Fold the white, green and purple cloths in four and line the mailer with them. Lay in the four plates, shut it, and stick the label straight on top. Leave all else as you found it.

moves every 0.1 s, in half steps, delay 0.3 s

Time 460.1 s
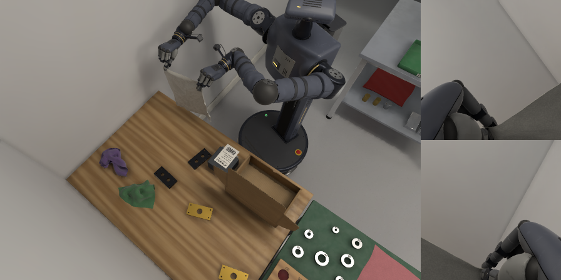C564 R432758471470570435453430446000t514542624i517552626m506545563r490543556l478541551e490753587 L471758442443569456551572547000t505454623i518456623m506455562r490457556l478458551e538719403

R482530472504500498500 L482530475504500498500e503550471
R484526473 L482528472e505550473
R491514482 L487518481
R498504493
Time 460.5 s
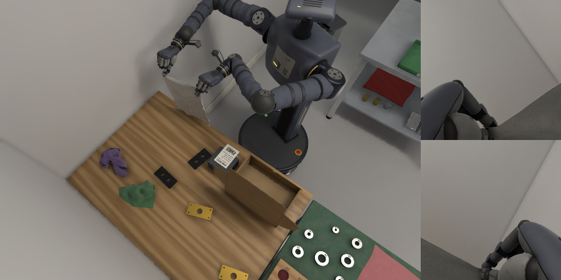C564 R429765466471571436452431445000t514542624i517552626m506545563r490543556l478541551e487758582 L468765438444571457551571549000t505454623i518456623m506455562r490457556l478458551e538730397

L502498501
hold
hold
hold
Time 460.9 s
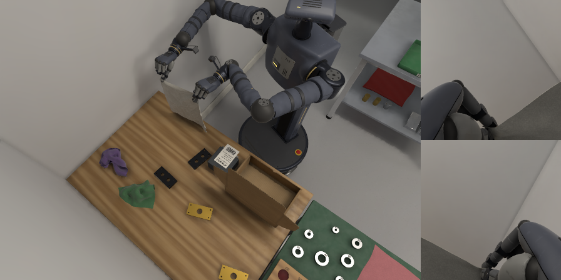C564 R427768463471572437452432445000t514542624i517552626m506545563r490543556l478541551e485760579 L466768434444571457552570549000t505454623i518456623m506455562r490457556l478458551e538734395

R489514485501500498500 L492514485503500500500
R478526471503500497500 L482526472504500498500
R474530462504500498500 L476532464
R474530462504500498500 L473532461503500497500
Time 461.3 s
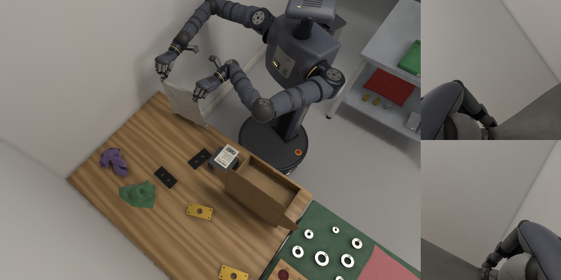C564 R427768463471572437452432445000t514542624i517552626m506545563r490543556l478541551e484761578 L466768434444571458552570549000t505454623i518456623m506455562r490457556l478458551e538735395

R477528465504500498500 L476532464504500498500
R477526468 L479530466504500498500e508510488
R477528468501500498500e484514463 L480528468
R479530466503500497500e484506463 L480526468501500498500
